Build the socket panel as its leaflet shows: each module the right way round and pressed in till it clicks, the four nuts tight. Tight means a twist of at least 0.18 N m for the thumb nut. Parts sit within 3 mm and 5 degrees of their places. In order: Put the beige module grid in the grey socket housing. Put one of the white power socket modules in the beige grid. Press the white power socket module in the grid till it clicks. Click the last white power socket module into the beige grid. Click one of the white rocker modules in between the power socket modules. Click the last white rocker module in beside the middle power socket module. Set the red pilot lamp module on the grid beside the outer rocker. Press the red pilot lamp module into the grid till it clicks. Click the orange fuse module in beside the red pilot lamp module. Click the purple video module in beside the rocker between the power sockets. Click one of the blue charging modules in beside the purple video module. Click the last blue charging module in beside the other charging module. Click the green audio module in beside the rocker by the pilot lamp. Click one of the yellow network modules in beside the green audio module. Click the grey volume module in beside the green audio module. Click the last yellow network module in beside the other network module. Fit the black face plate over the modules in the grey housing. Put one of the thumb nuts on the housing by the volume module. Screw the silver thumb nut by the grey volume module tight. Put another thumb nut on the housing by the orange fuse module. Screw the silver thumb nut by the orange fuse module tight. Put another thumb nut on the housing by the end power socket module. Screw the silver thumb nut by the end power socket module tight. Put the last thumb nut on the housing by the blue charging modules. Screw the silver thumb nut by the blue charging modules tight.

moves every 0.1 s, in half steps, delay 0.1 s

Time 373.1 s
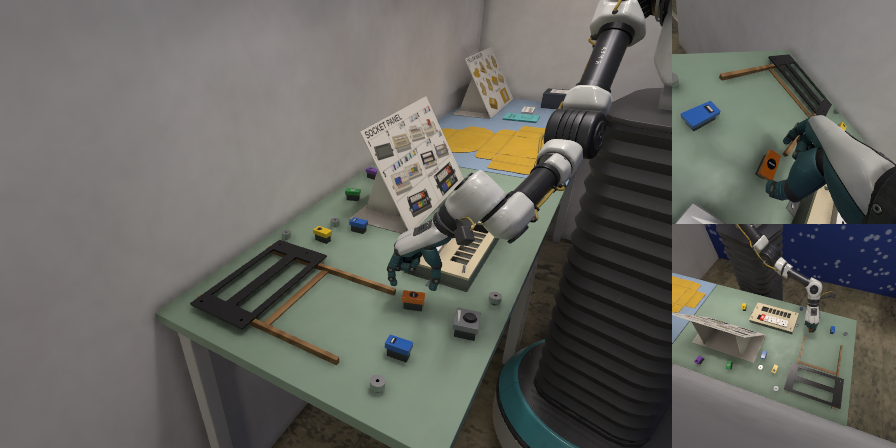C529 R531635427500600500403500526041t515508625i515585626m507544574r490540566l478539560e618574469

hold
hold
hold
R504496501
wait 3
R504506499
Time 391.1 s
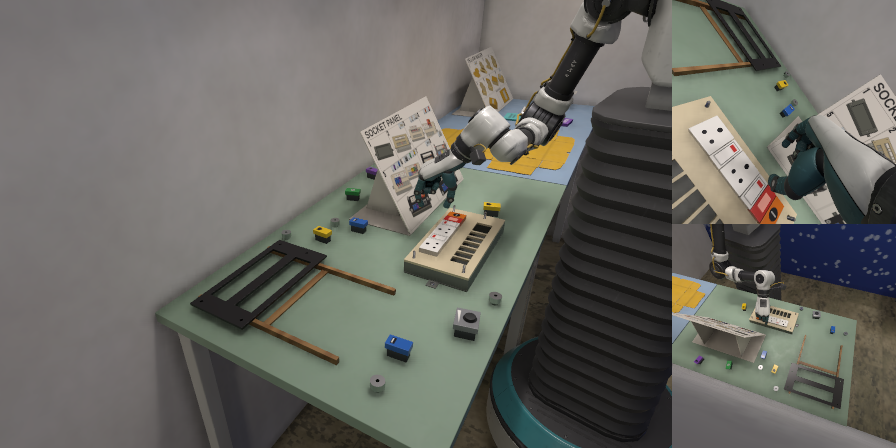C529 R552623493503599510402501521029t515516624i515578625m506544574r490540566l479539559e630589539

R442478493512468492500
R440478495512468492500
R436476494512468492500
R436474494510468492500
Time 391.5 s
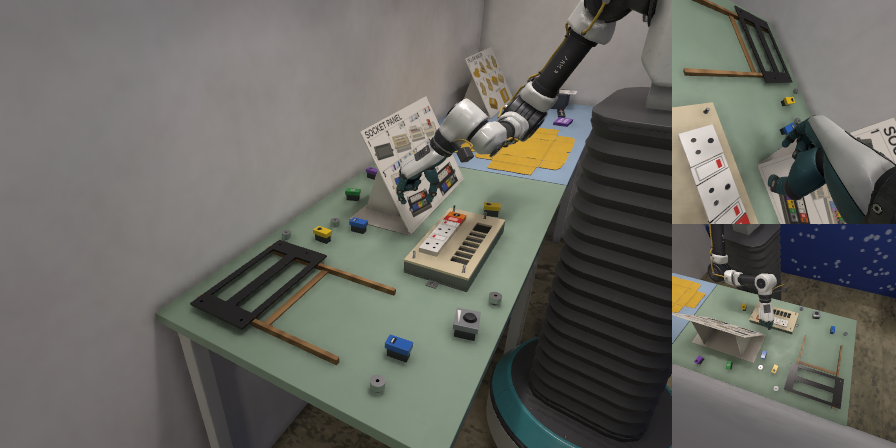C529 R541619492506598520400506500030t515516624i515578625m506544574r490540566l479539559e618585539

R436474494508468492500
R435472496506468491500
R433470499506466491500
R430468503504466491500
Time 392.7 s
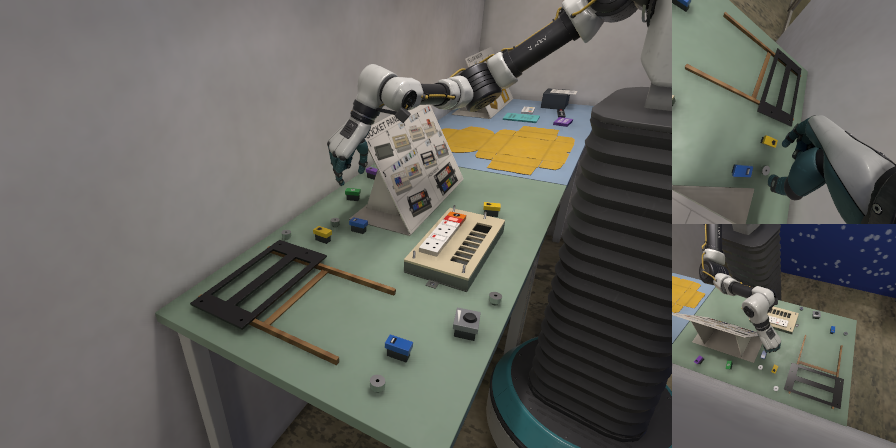C529 R501604499504596529423521440030t515516624i515578625m506544574r490540566l479539559e587562539

R460472540493474503500
R464476543493474505500
R470480545493474505500
R477486550495476505500
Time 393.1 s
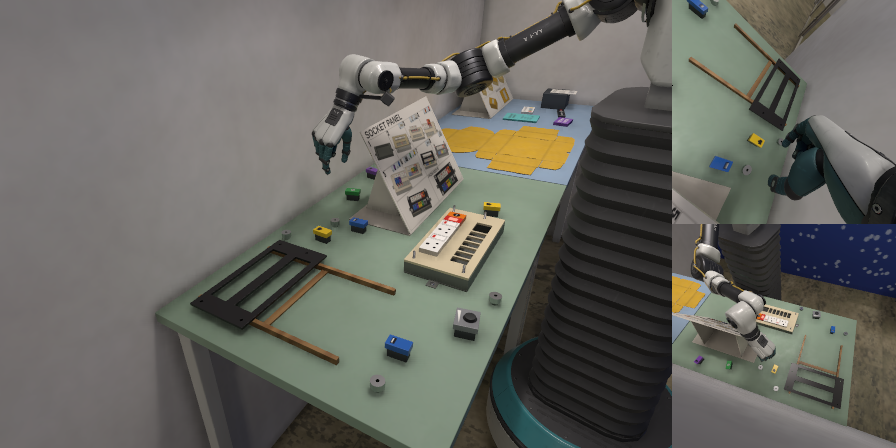C529 R493599507498597525435518426030t515516624i515578625m506544574r490540566l479539559e582554542

R482490553495474505500
R490496555499474506500
R496500554501472506500
R504504554503472507500
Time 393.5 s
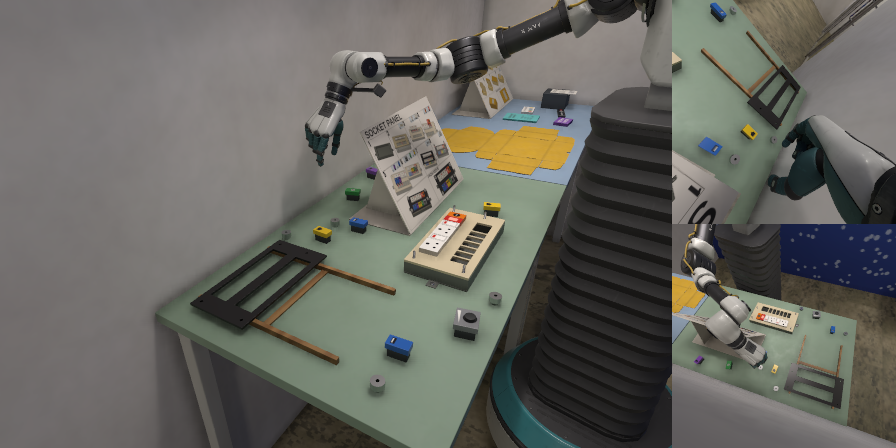C529 R488598517491597521448514415030t515516624i515578625m506544574r490540566l479539559e581547547

R508504555503472507500
R513508554505472507500
R515508554507472506500
R517510553509470506500
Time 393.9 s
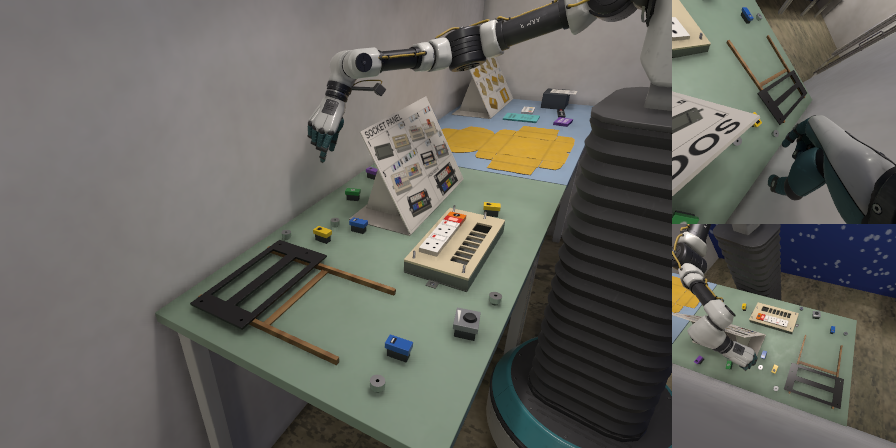C529 R488600527483596521465514407030t515516624i515578625m506544574r490540566l479539559e581541554

R520508549509470506500
R523510546509470506500
R523508546511468506500
R525508542511468506500
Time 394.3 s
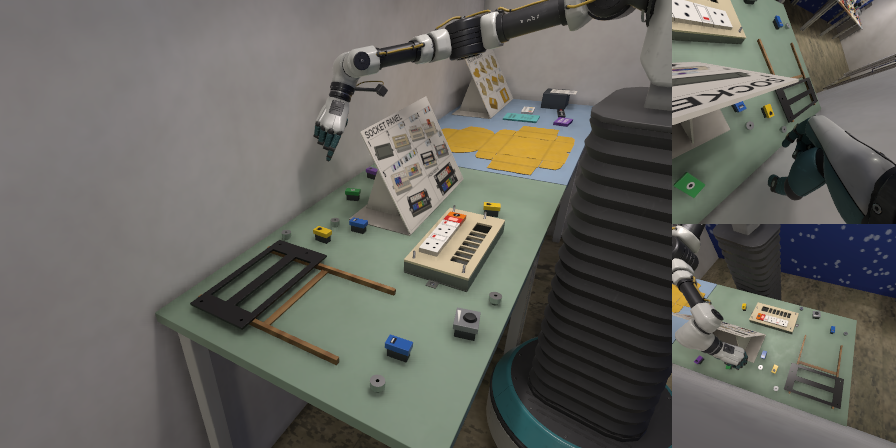C529 R491602537474594522484518403030t515516624i515578625m506544574r490540566l479539559e583535559

R526506541511468505500
R529504537511468505500
R529502535512466503500
R530502531512468503500
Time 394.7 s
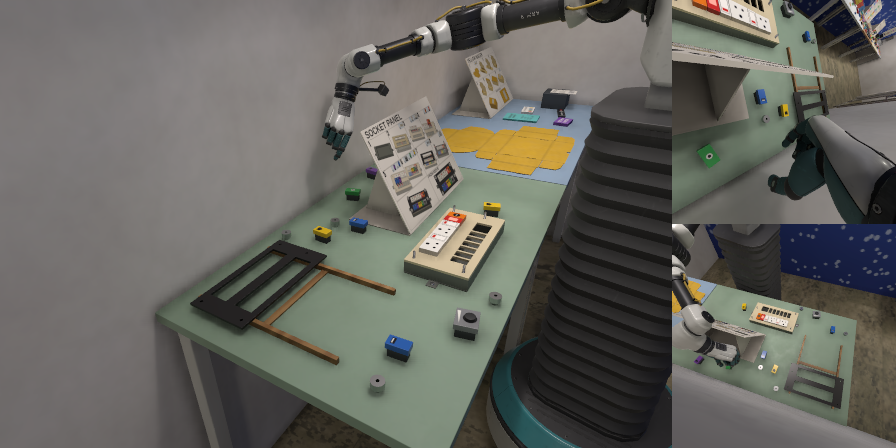C529 R494605546466591522504525403030t515516624i515578625m506544574r490540566l479539559e583529562

R528502529510470500500
R529500525508472500500
R528498523506474499500
R526498520505478497500
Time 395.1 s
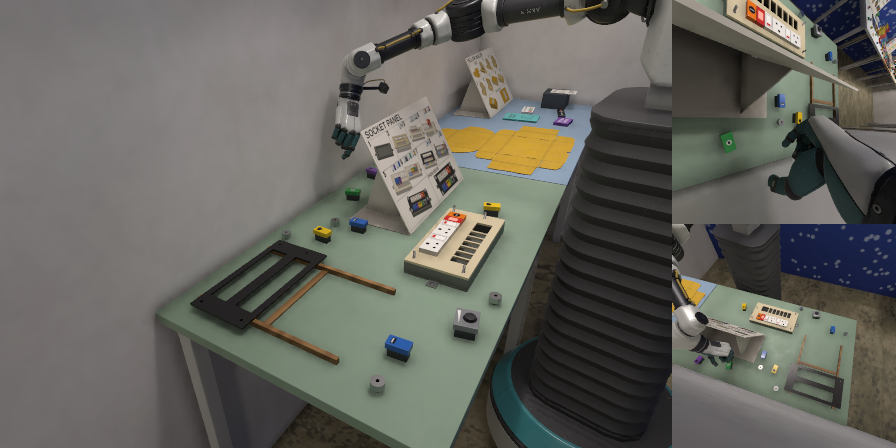C529 R498606551460589520524532408030t515516624i515578625m506544574r490540566l479539559e583524563

R525496518505480497500
R522496511503484497500
R519494508502488498500
R514494503
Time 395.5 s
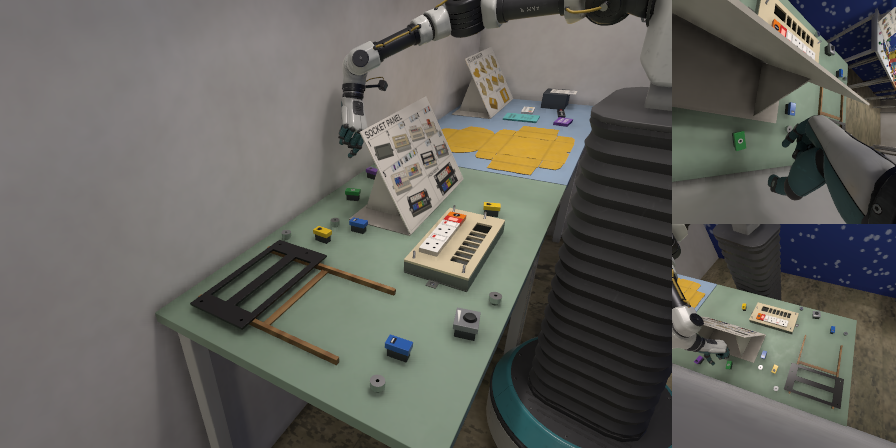C529 R502606555459589517537534413030t515516624i515578625m506544574r490540566l479539559e583521563

hold
R509494498500500500500
R509494498
hold
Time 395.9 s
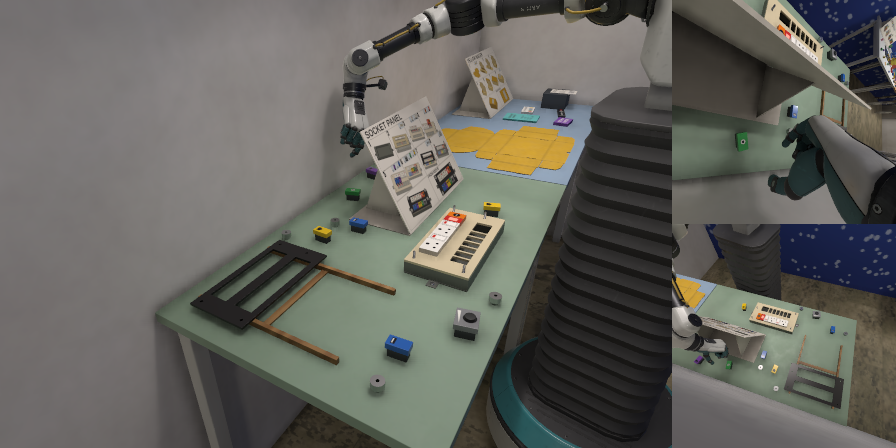C529 R502606556459590516539534414030t515516624i515578625m506544574r490540566l479539559e582520563

hold
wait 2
R507496497
R508504500e502520500
R508520500e500532500
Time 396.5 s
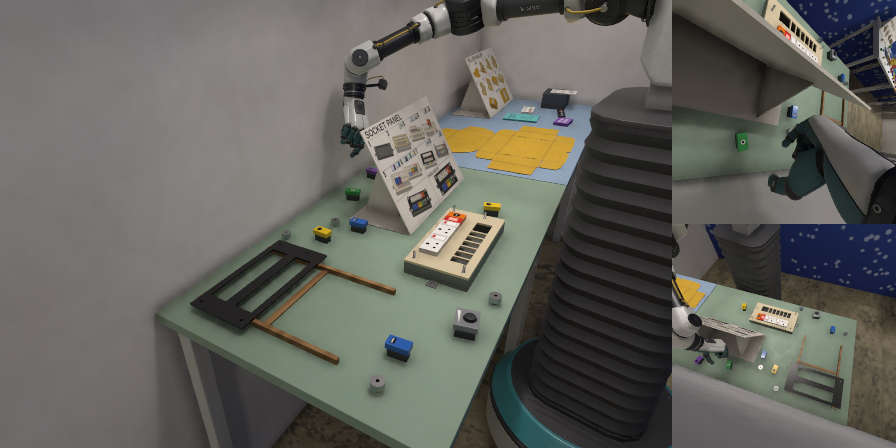C529 R502606556459590516539534414030t515516624i515578625m506544574r490540566l479539559e582520563

R508540500e500550500
R505552497e502570500
R505552497e502570498
R504542499e498556498
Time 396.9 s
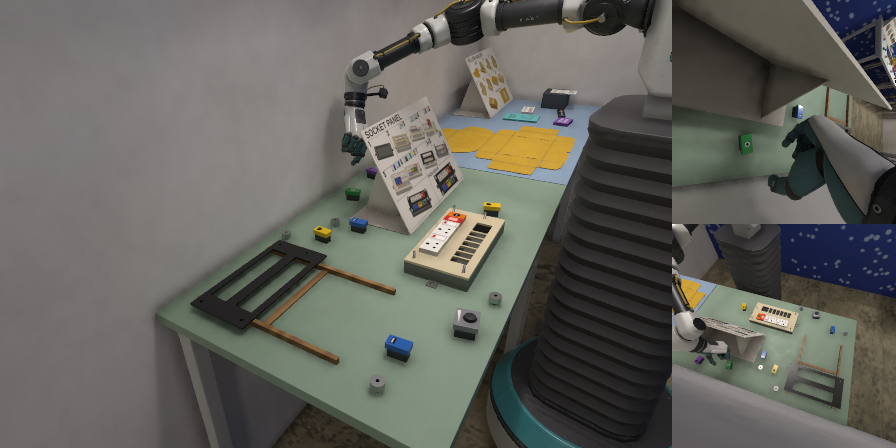C529 R503614556459590516539533414030t515516624i515578625m506544574r490540566l479539559e583528563

R507534497e497540497
R507524497e491520494
R507510497e486498489
hold
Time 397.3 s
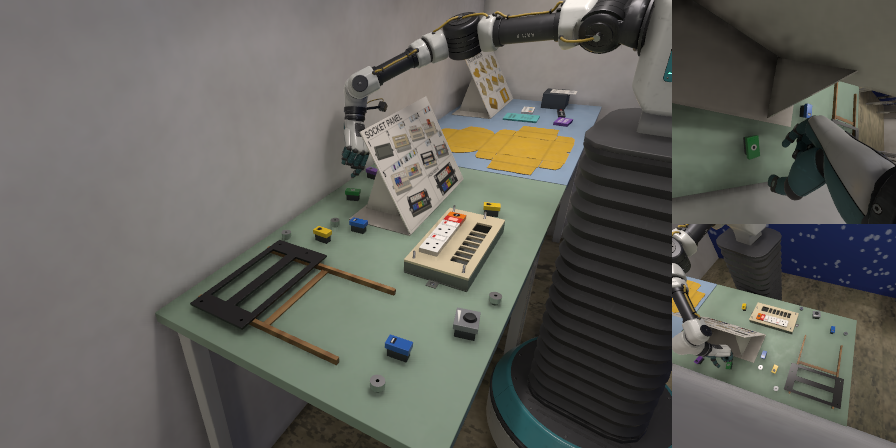C529 R503623556459590516539533414030t515516624i515578625m506544574r490540566l479539559e582535563

hold
hold
hold
hold
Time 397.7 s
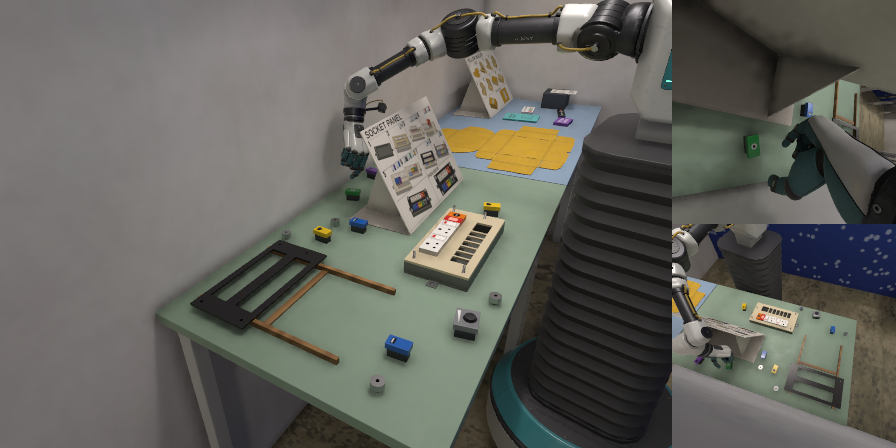C529 R502623556459590516539534414030t515516624i515578625m506544574r490540566l479539559e580533561

R510498502500504500500
R513500507498506498500
R516502512497512497500
R517504514495514495500
